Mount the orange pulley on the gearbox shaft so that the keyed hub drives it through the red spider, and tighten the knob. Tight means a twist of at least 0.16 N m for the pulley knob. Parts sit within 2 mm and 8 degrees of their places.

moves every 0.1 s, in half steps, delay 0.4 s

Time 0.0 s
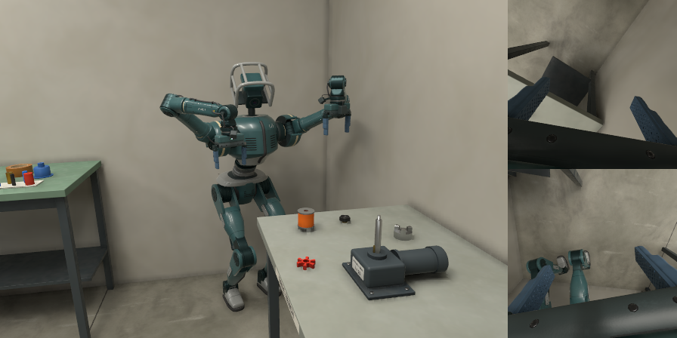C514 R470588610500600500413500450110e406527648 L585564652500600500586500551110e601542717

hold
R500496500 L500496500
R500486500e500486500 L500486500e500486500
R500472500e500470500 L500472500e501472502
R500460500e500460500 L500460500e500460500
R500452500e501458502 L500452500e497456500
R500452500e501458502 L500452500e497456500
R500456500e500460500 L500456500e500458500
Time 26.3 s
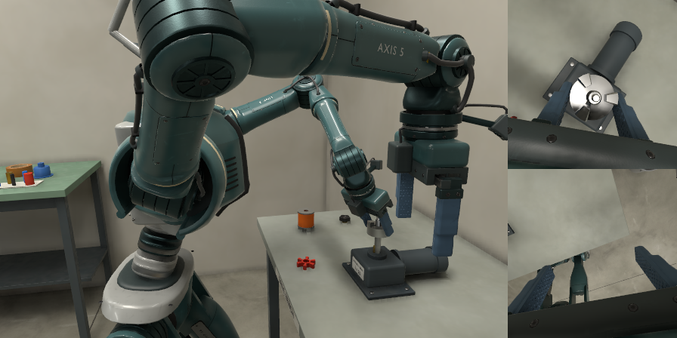C514 R557553364500600500500500400110e492492328 L577597465543587526552500415055e538511513

L500510500
L500510500
L500510500
L500510500
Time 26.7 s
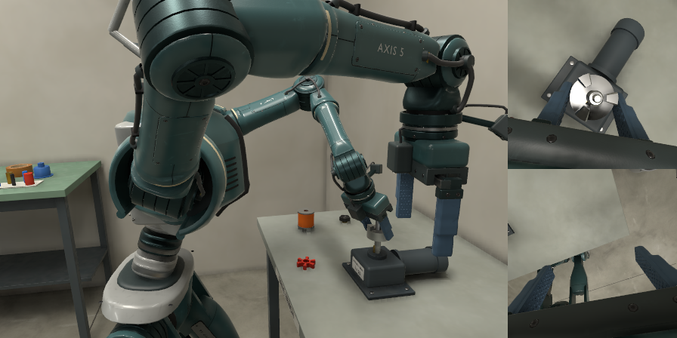C514 R557553364500600500500500400110e492492328 L577599465543587526552500415055e539512513

L500510500
L500508500
L500508500
L500510500
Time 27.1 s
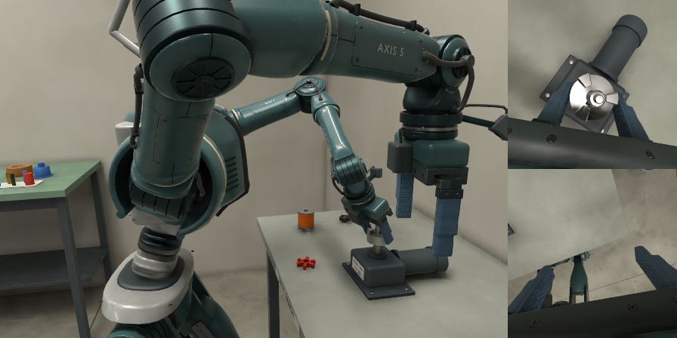C514 R557553364500600500500500400110e492492328 L577602465543587526552500415055e540514512

L500510500
L500508500
L500508500
L498508501
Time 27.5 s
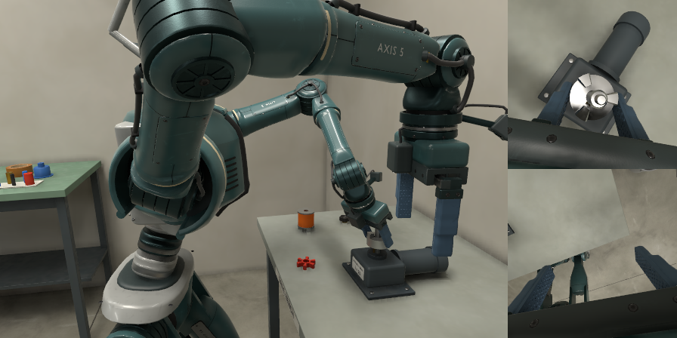C514 R557553364500600500500500400110e492492328 L577604465543587526552500415055e540516512

L498510501
L498510501
L500508500
L500508500
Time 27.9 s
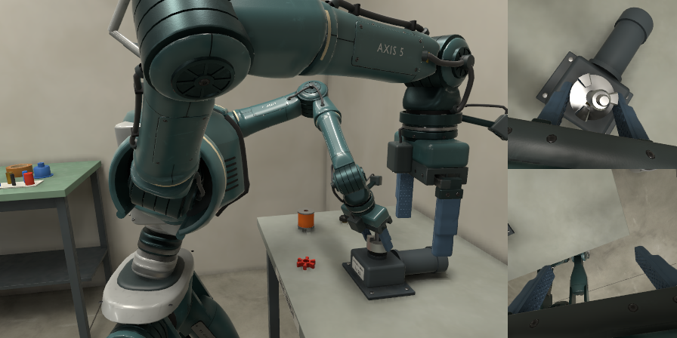C514 R557553364500600500500500400110e492492328 L577606465543587526552500415055e541517511

L500506500
hold
L500504500
hold
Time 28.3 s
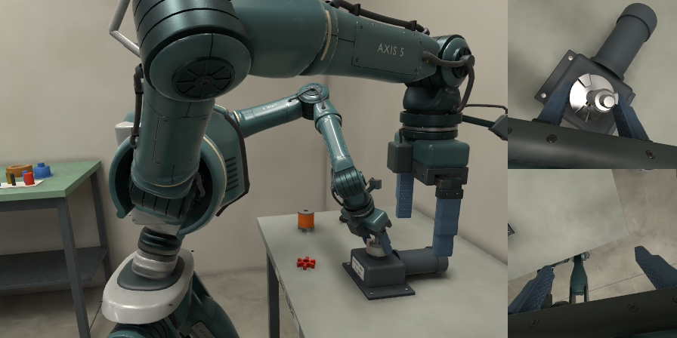C514 R557553364500600500500500400110e492492328 L577609465543587526552500415055e541519511

L500506500
hold
L500498500
hold
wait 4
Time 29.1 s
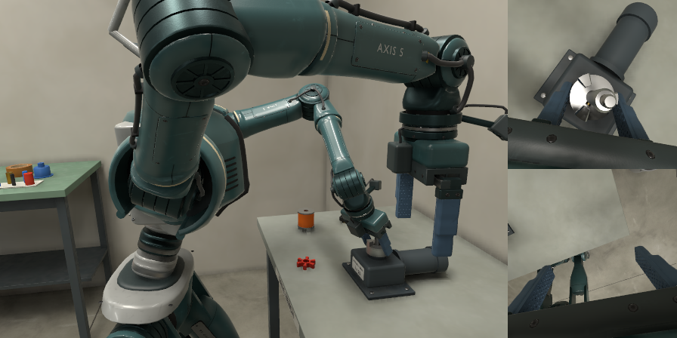C514 R557553364500600500500500400110e492492328 L577609465543586526552500415055e541519511

L500500500500500500523
hold
hold
hold
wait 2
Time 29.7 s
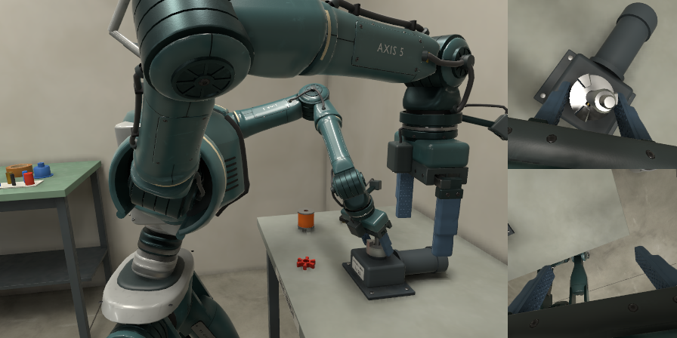C514 R557553364500600500500500400110e492492328 L577609465543586526552500415068e541519511

L493492498
L487484493
L476474485
L465468481
L451462479496496505500
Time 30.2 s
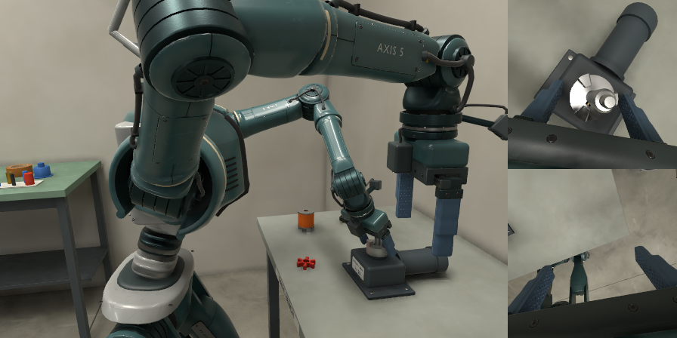C514 R557553364500600500500500400110e492492328 L577609465543586526552500415078e541518511

L437460483493492513500
L429468496488490517500
L426480512487490520500e486484538
L425494527487488520500
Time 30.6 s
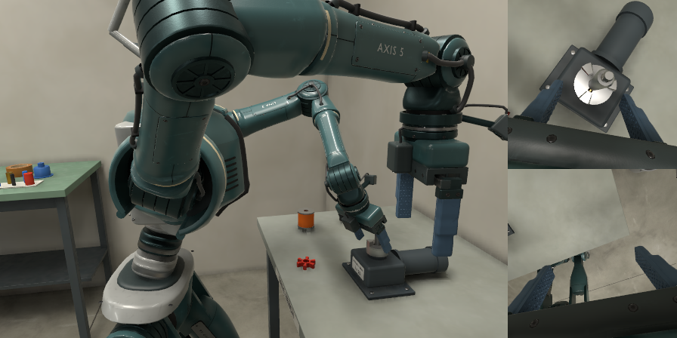C514 R557553364500600500500500400110e492492328 L571603461542587526553500415078e540514510

L431504538486488518500
L438518548485488519500
L442528552485488519500
L449536555486488518500
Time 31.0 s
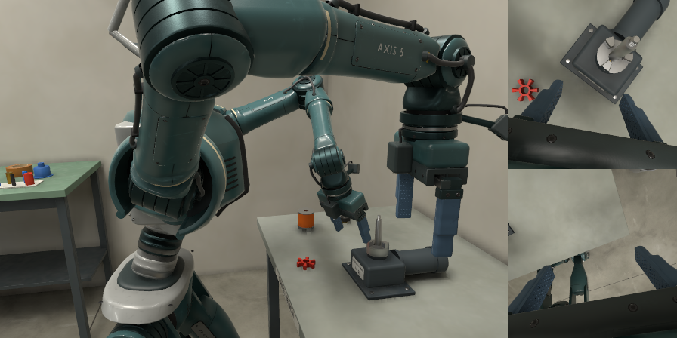C514 R557553364500600500500500400110e492492328 L555597461529593521559500419078e537511518

L456540551486488518500
L464548548485490519500
L470554543485490517500e466538564
L480554533490492510500
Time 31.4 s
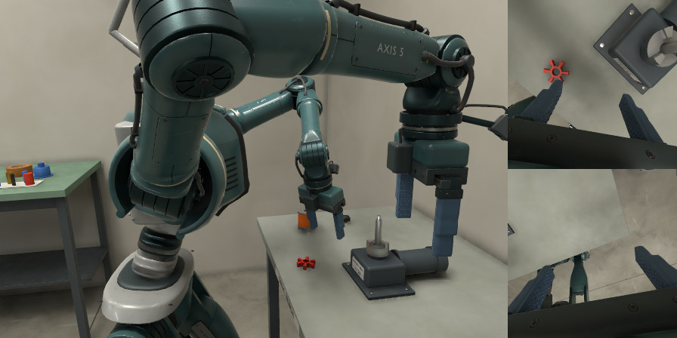C514 R557553364500600500500500400110e492492328 L542601472515598512566499425078e532516535

L489548521495496506500e488540527
L496538511e495542516
L496528505e499532508
L498514501
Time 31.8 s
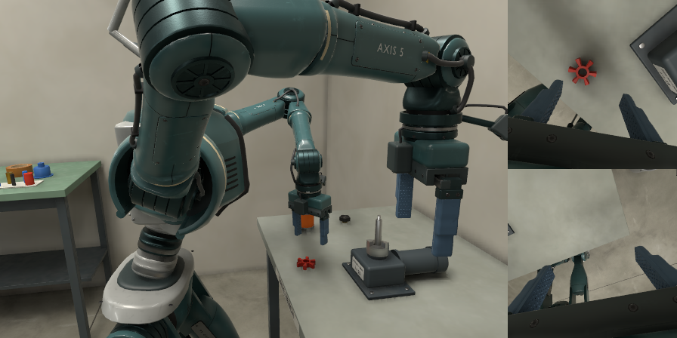C514 R557553365500600500500500400110e492492328 L534612482502600501572499430078e525524548

L500504500
hold
hold
L500504500
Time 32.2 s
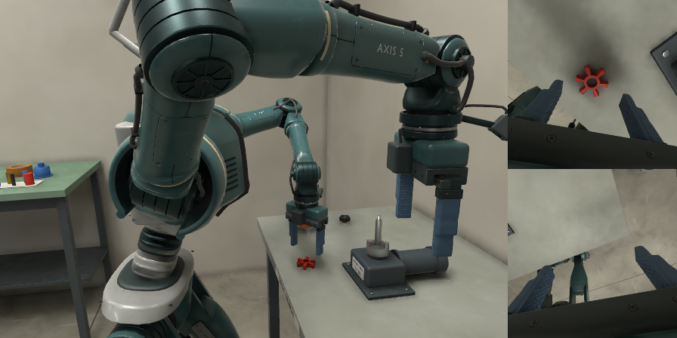C514 R557553364500600500500500400110e492492328 L533619484500600500572500431078e525531550

L500508500
L500516500
L500520500
L499526498
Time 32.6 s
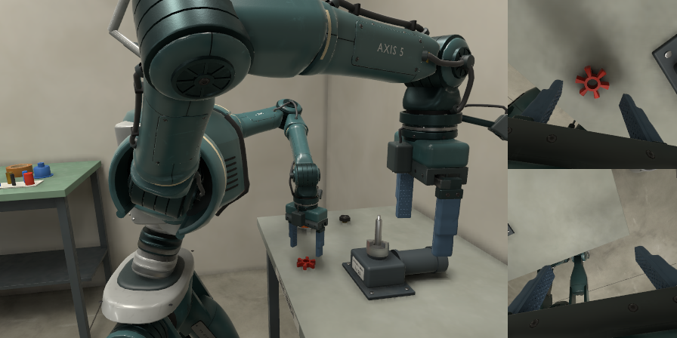C514 R557553364500600500500500400110e492492328 L533620484500600500572500431078e525531550

L499530498e503528500
Re500504500 L499528498e500532503
Re502502499 L500522500e496526505
L500516500
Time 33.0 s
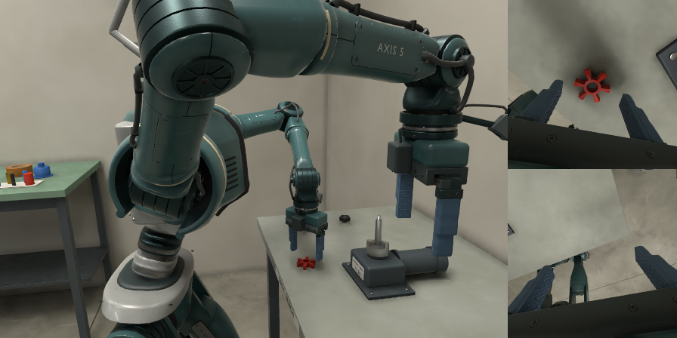C514 R557553364500600500500500400110e492492328 L533624484500600500572500431078e526534549

L498512501
L500506500
hold
hold
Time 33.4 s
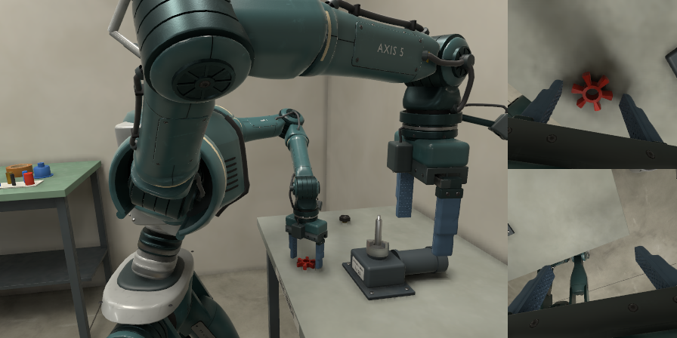C514 R557553364500600500500500400110e492492327 L533629484500600500572500431078e526539550

L500500500500500500460
L500500500500500500460
L500500500500500500460
L500500500500500500460
L500500500500500500460
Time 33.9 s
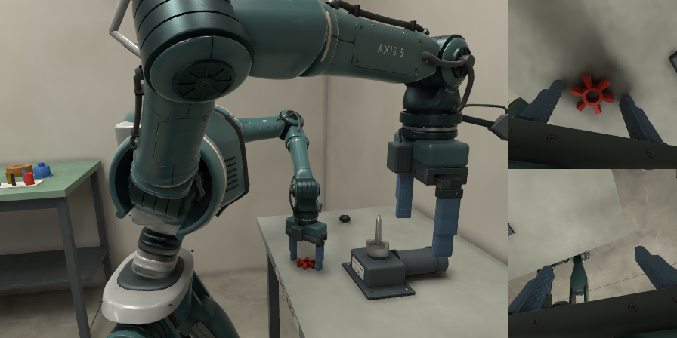C514 R557553364500600500500500400110e492492327 L533630484500600500572500431078e526540550

L500500500500500500490
L500500500500500500490
L500500500500500500490
hold
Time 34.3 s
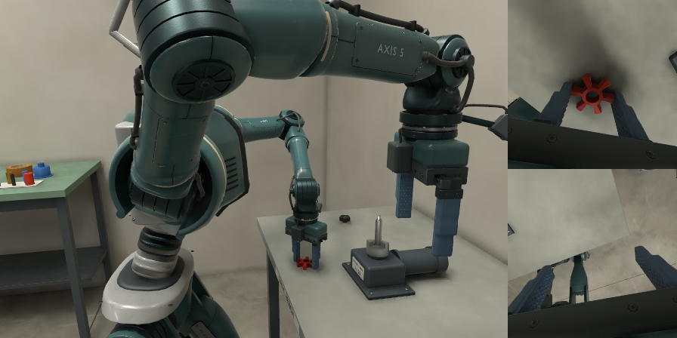C514 R557553364500600500500500400110e492492327 L533630484500600500572500431053e526540550

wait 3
L500488500
L498474501
L500460500
L502448499
L503434498500508500500
L504424499500518500500e486454511
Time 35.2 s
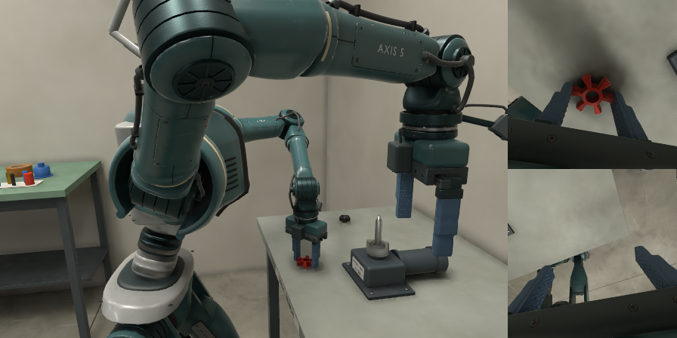C514 R557553364500600500500500400110e492492327 L533627484500600500572500431053e525538550

L509420498500522500500e486450505
L515420496500522500500e486454505
L520420493501522502500
L524422489501520502500
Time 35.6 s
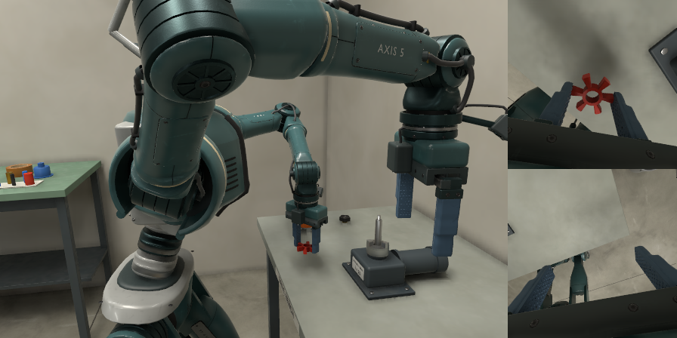C514 R557553364500600500500500400110e492492327 L533613483501600500568499427053e522531553

L531426484500520500500
L537428479500522500500
L546434475500522500500
L553440474500522500500
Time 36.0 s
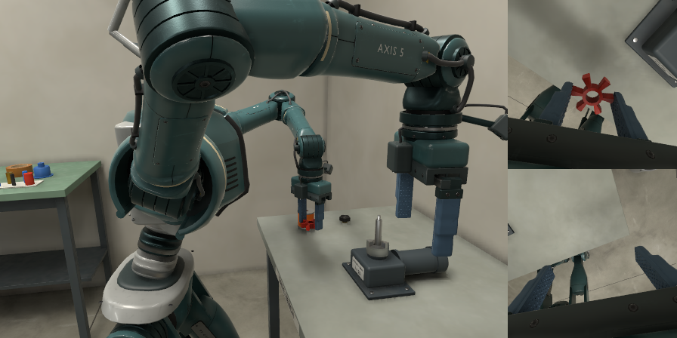C514 R557553364500600500500500400110e492492327 L537596482500600500555500417053e520522553

L560450474500522500500e520478467
L565460473500520500500e524482462
L568472468499520498500e529490455
L572484465499522498500e532498450
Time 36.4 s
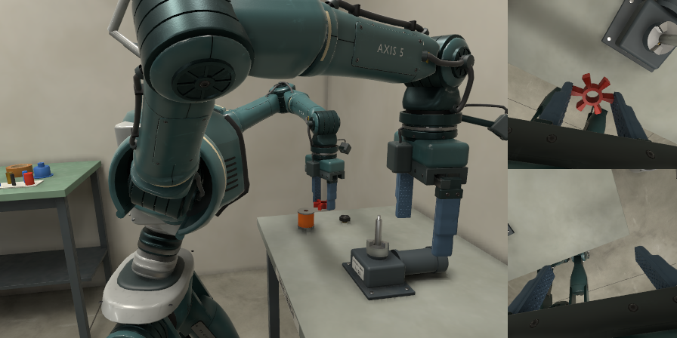C514 R557553364500600500500500400110e492492327 L547581477500600500541500409053e523516548

L574498465500522500500
L571512468500520500500
L556526475
L539534482
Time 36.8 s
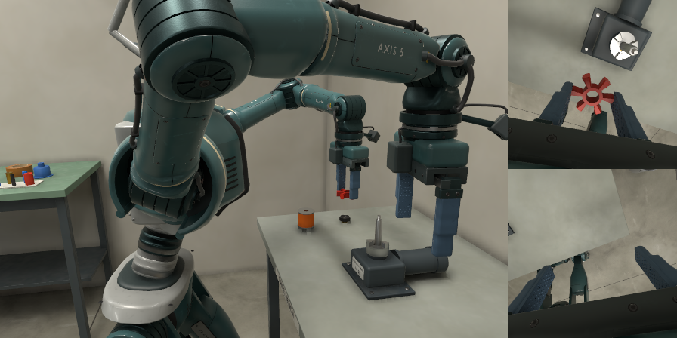C514 R557553364500600500500500400110e492492327 L562575470500600500525500403053e529514538

L524536492500500497500
L512530496
L506518498
hold
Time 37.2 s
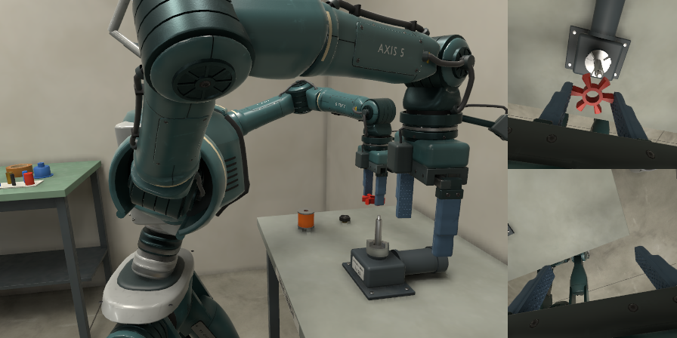C514 R557553364500600500500500400110e492492327 L574579465500600500516500401053e535517529

hold
hold
L498502501
L500506500
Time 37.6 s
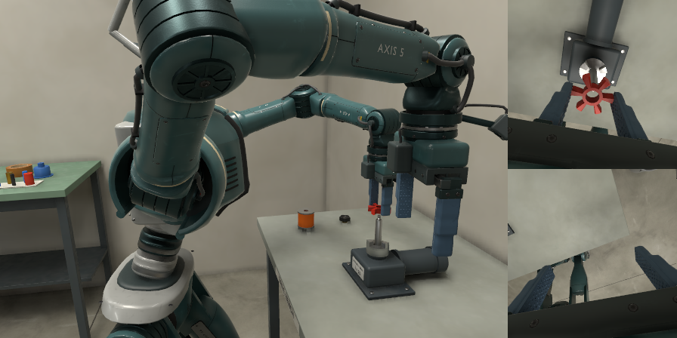C514 R557553364500600500500500400110e492492327 L576583464500600500516500401053e537519528

L500510500
L502512499
L500512500
L500510500
L500510500
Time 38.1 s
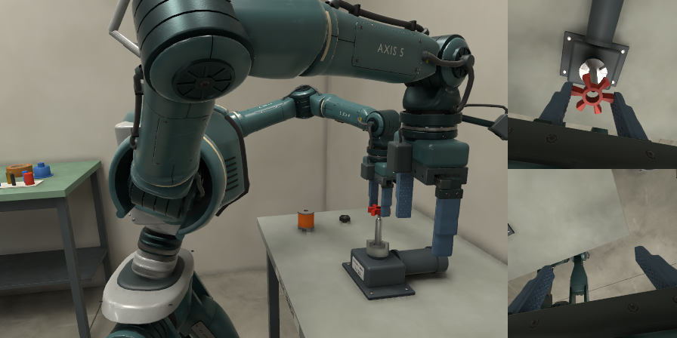C514 R557553364500600500500500400110e492492327 L576585464500600500516500401053e537520528

L500512500
L502512499
L502512499
L500512500
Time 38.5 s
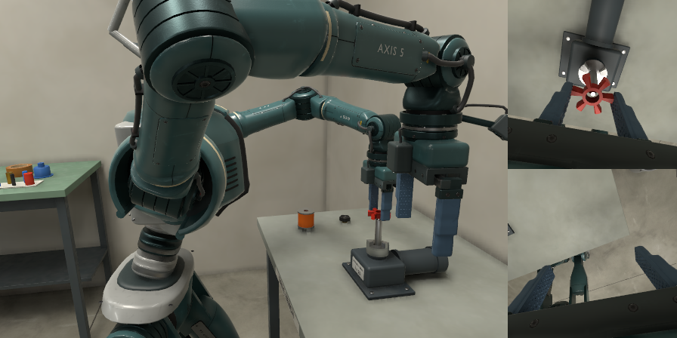C514 R557553364500600500500500400110e492492327 L576587464500600500516500401053e537521528

L500512500
L500512500
L500510500
L502510499
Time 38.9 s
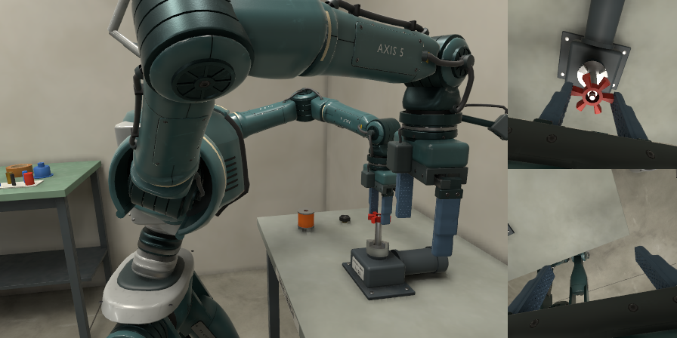C514 R557553364500600500500500400110e492492327 L576590464500600500516500401053e537522528

L502512499
L500512500
L500512500
L500512500
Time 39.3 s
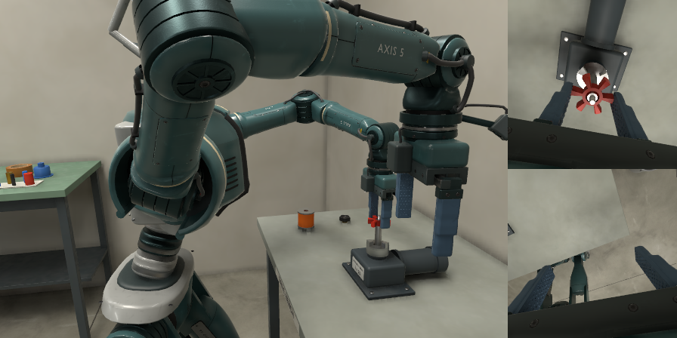C514 R557553364500600500500500400110e492492327 L576592464500600500516500401053e538524527

L500512500
L500510500
L500510500
L500510500
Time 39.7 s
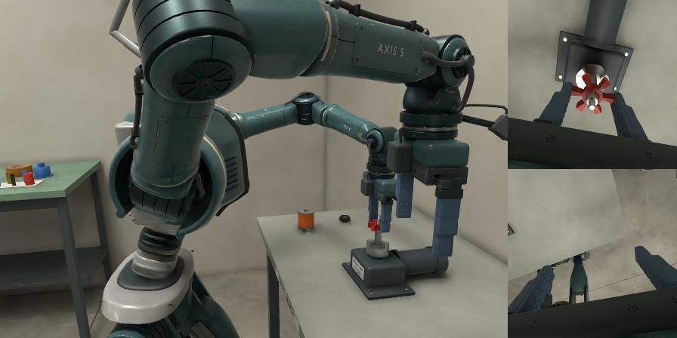C514 R557553364500600500500500400110e492492327 L576595464500600500516500401053e538525527

L500512500
L500512500
L500512500
L500512500
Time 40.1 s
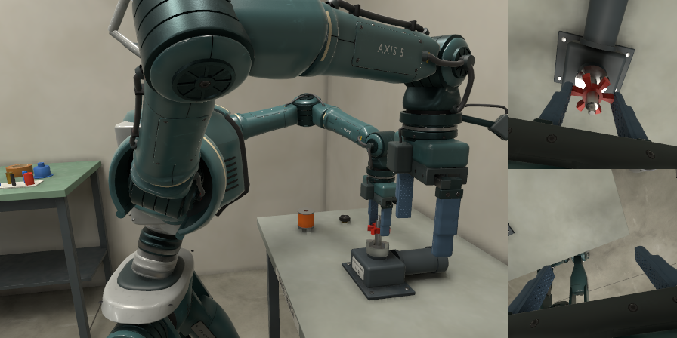C514 R557553364500600500500500400110e492492327 L576597464500600500516500401053e538526527

L500512500
L500512500
L500512500
L500512500
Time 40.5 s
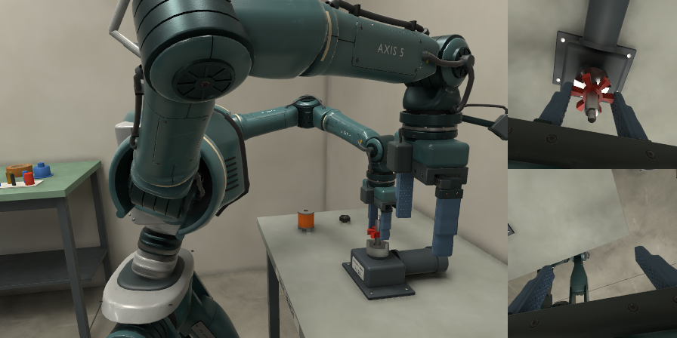C514 R557553364500600500500500400110e492492327 L576600464500600500516500401053e539527527

L499510498
L499510498
L500512500
L500514500
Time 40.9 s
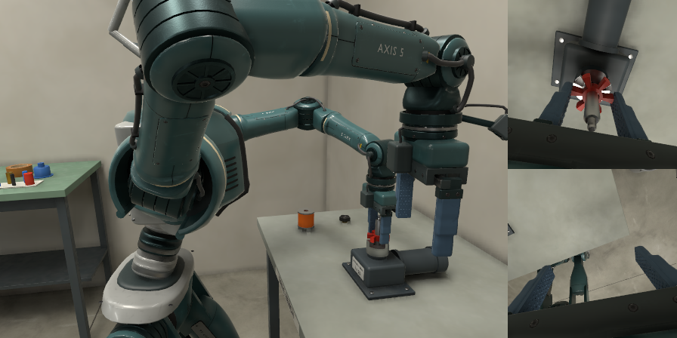C514 R557553364500600500500500400110e492492327 L576602464500600500516500401053e539529527

L500500500
hold
hold
hold
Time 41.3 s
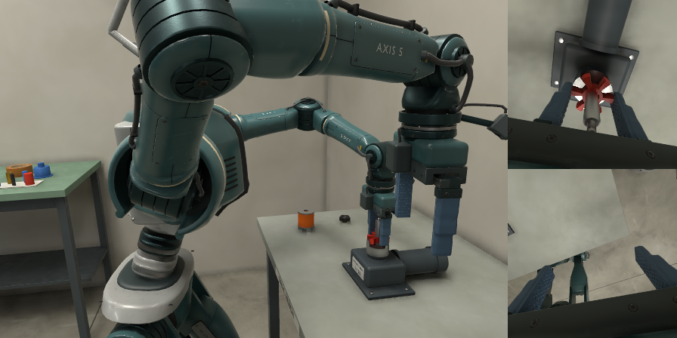C514 R557553364500600500500500400110e492492327 L576603464501600501516501401053e539529526

hold
hold
L500502500500500500531
hold
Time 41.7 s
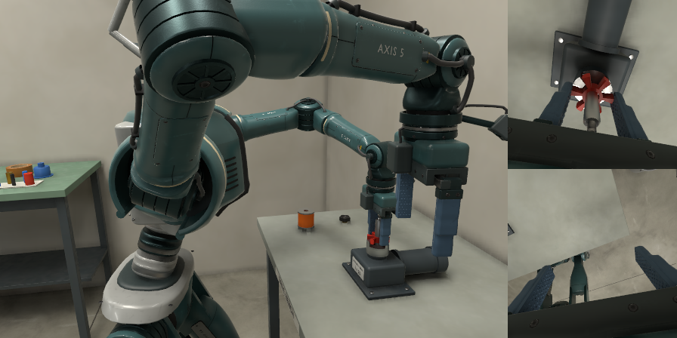C514 R557553364500600500500500400110e492492327 L576603464501600500516500401053e539529527

hold
hold
hold
hold
hold
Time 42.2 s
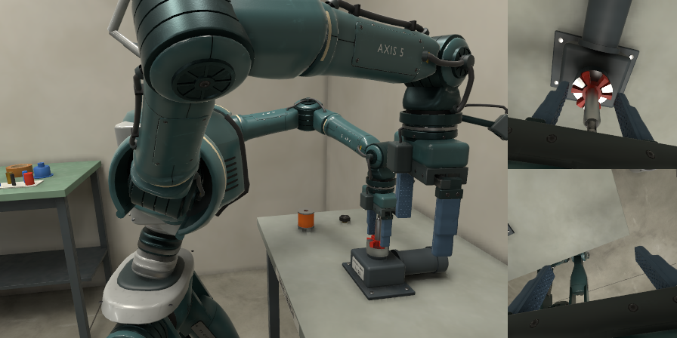C514 R557553364500600500500500400110e492492327 L576603464500600500516500401071e539529527

hold
L500486500
L500472500
L500456500
L498444501
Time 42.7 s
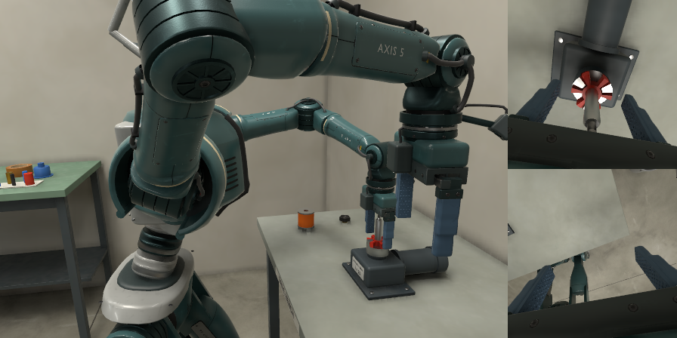C514 R557553364500600500500500400110e492492327 L576603464500600500516500401084e539529527

L498428507
L497418515
L489422531500492500500
L481434547498486501500
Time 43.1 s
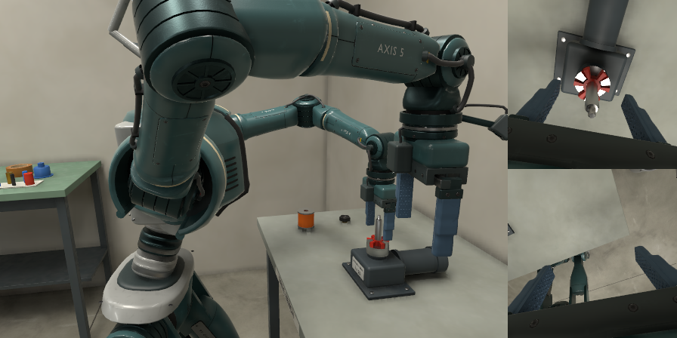C514 R557553364500600500500500400110e492492327 L576594464501600500516500401084e538525528

L473456564498484501500
L467478576501482502500
L465494580501482502500
L467502581501484502500e450502563
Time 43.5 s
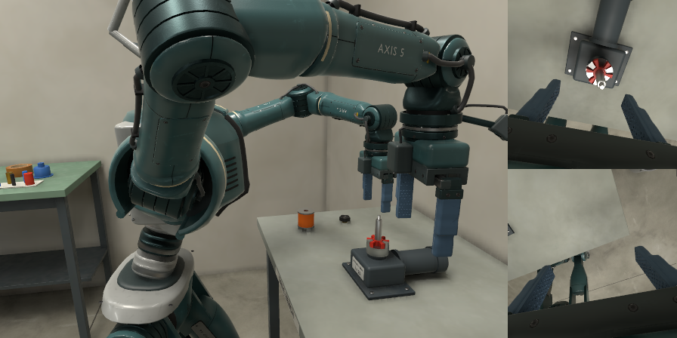C514 R557553364500600500500500400110e492492327 L573578470501600499521499402084e533518534

L468506580500484500500e445504563
L465512580500484500500
L464516578501484502500
L465520580501482502500
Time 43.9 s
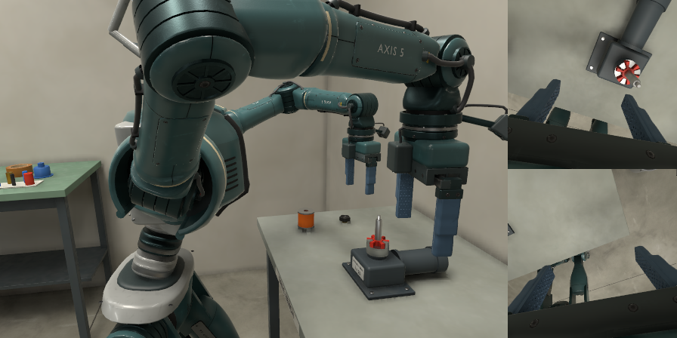C514 R557553364500600500500500400110e492492327 L566575487500600500534499406084e523517549

L467522578500482500500
L469522577500484500500
L467524578501484502500
L467528578501484502500
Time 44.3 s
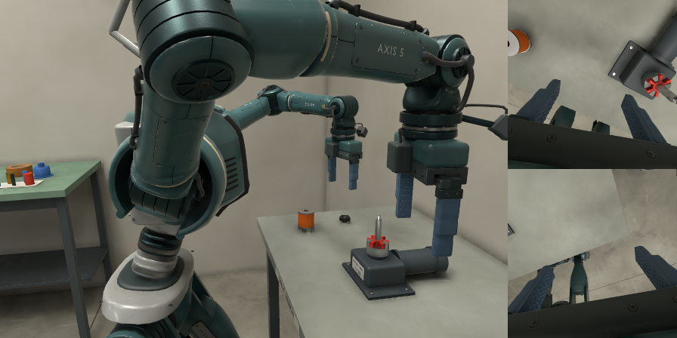C514 R557553364500600500500500400110e492492327 L558578504501600500546499411084e509522562

L467532576501484502500
L466538574500482500500
L466544574500482500500
L466548571501484502500
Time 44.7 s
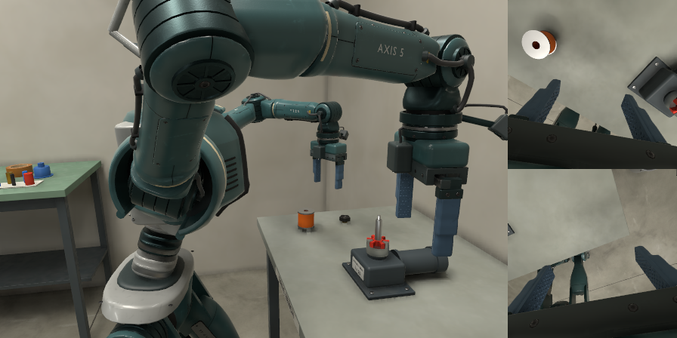C514 R557553364500600500500500400110e492492327 L551583521500600499556499417084e494529571

L473556564501486502500
L480562553500488500500
L486560538
L491554525
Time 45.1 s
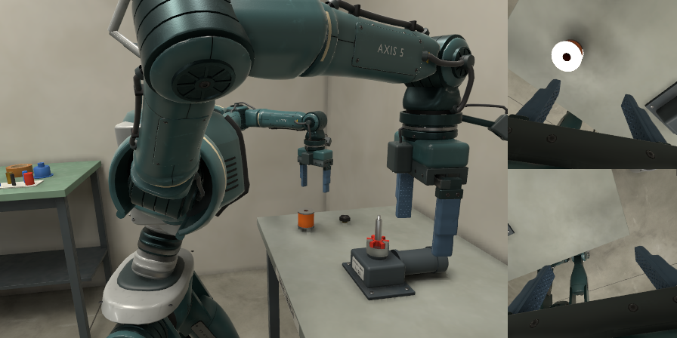C514 R557553364500600500500500400110e492492327 L544593537500600499566500425084e479536575

L496544511
L498534504
L501518502
hold
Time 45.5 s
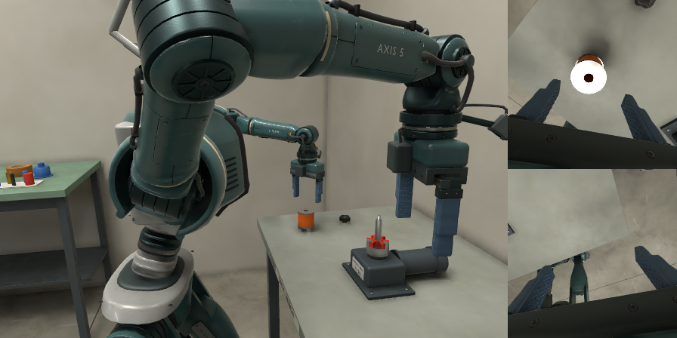C514 R557553364500600500500500400110e492492327 L540606546500600499570500429084e472540576

hold
hold
L500506500
L500516500
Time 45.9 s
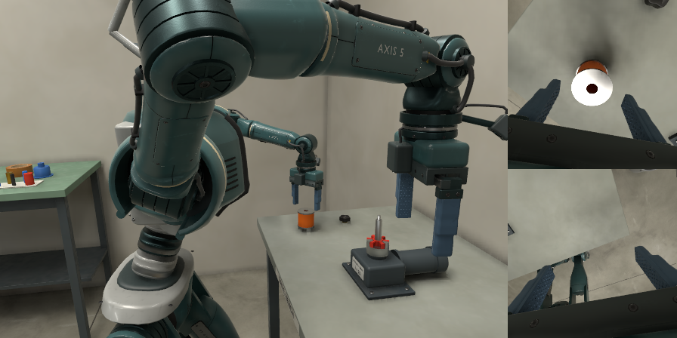C514 R557553364500600500500500400110e492492327 L540610546500600499570500429084e473540576

L500528500
L500536500
L500544500502498499500
L500550500
L500548500
L500540500
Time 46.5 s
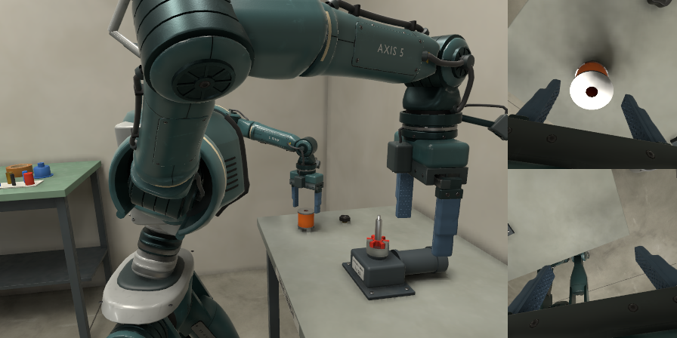C514 R557553364500600500500500400110e492492327 L540615547500600499570500429084e474540576

L500530500
L500520500
L500510500
L500504500
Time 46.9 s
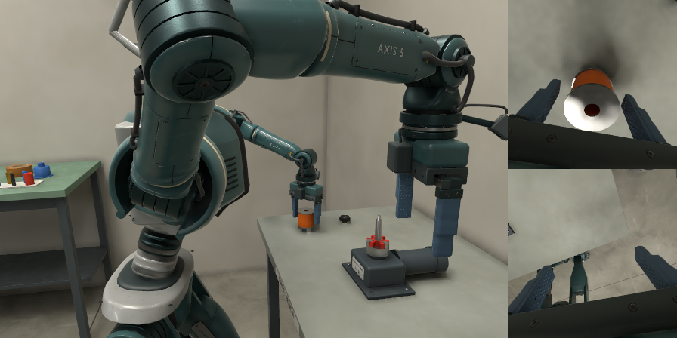C514 R557553364500600500500500400110e492492327 L540625546500600500571500430084e478541576

hold
hold
L500498500500500500460
L500498500500500500460
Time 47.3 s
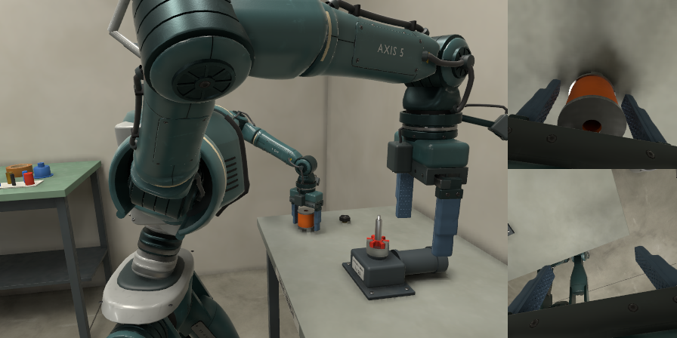C514 R557553364500600500500500400110e492492327 L540629547500600500571500430084e479541576

L500500500500500500460
L500500500500500500460
L500500500500500500460
L500500500500500500490
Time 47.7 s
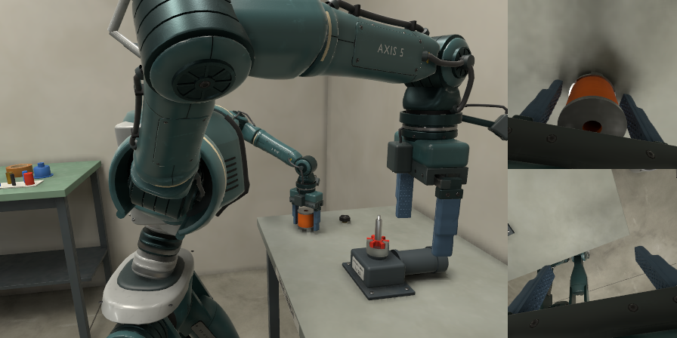C514 R557553364500600500500500400110e492492327 L540628547500600500571500430070e479541576

L500500500500500500490
L500500500500500500490
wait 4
L499488498
L500474497
L502456496
L502440496
